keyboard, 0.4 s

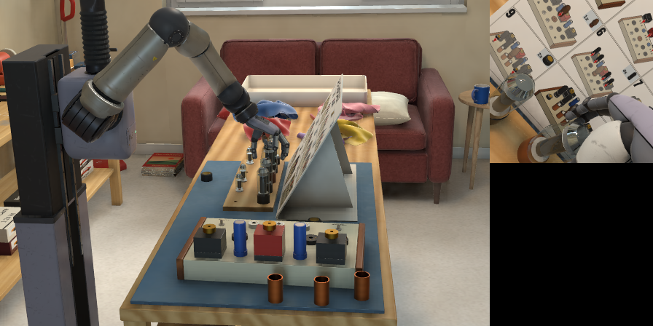R 46 624 1941, 1 100 0, 99 -1 -13, 60, tips 12 3 105, 20 75 105, 5 76 105, -8 34 55. Base. Camera 718, -1 31 95, 100 3 0

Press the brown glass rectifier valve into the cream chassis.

> s1 x4 thumb 0 4 0 index 0 -4 0 middle 0 -4 0
